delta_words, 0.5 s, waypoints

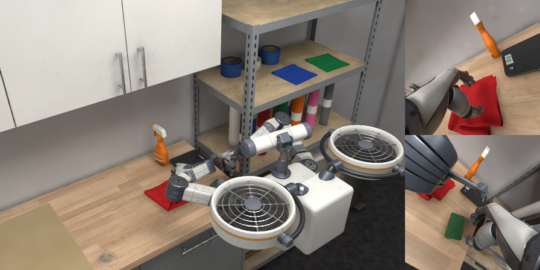R 116 1286 1636, 0 100 1, -65 -1 76, 32, tips 15 23 124, 24 71 125, 6 71 126, -10 40 66, -22 39 59. L -103 1341 1635, -24 96 17, 82 29 -49, 57, tips 15 -10 124, 24 -82 126, 7 -82 125, -10 -40 66, -21 -39 60. Camera 2326, 0 55 83, 100 0 0

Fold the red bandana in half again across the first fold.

R right 0t500500500r500500500l501500500 L left 45 up 29 near 34 tipnear 3 ccw 32 tipright 9 close 1t500499500i500500500m500500500r500500500l500500500
